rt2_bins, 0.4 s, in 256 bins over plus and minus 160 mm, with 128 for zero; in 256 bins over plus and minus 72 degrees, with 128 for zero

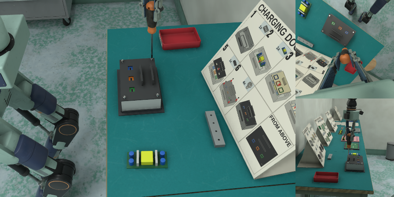R 511 46 243, 1 -1 -100, -75 66 -1, 31. Base. Camera 435 -707 687, 6 67 -74, 100 -8 0

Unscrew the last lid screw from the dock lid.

0 128 128 122 128 128 125 255 128 128 128
